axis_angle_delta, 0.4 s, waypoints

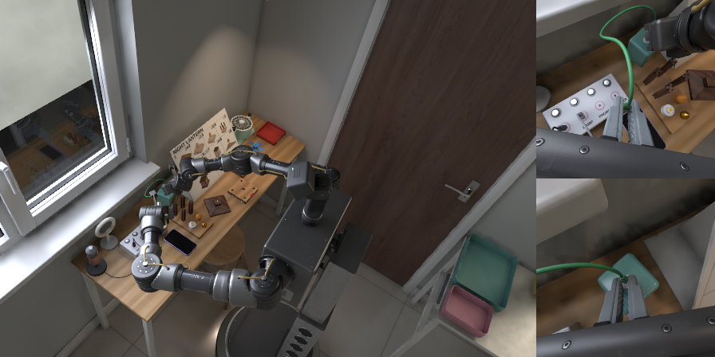R 747 -155 112, 55 -22 -81, -35 -94 2, 8. L 650 34 206, 38 -47 -80, -77 -63 0, 9. Base. Camera -43 867 1744, 19 -63 -76, -88 -46 15

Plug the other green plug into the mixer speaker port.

right position: 0.0 0.0 -0.2; gripper: 0.4
left position: 0.0 0.0 0.0; gripper: 0.4
base: 0.0 0.0 0.0
